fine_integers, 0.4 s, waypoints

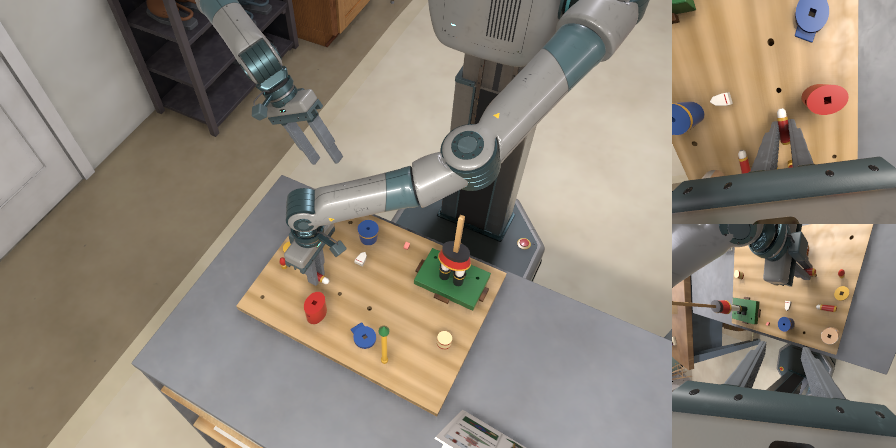R 478 -212 1092, 0 50 -86, 0 -86 -50, 63. L 663 -145 895, 1 -1 -100, 100 -1 1, 17. Base. Camera 1194 330 2101, -46 -34 -82, -51 86 -7
47807,-21225,109183,-26139,-43,-64,6337,66318,-14527,89526,22243,22029,36,1680,0,0,0

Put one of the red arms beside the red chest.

54995,-17984,104832,-27602,-1163,-185,6337,64181,-6671,100136,19794,19687,-4119,47,-12,-10,0
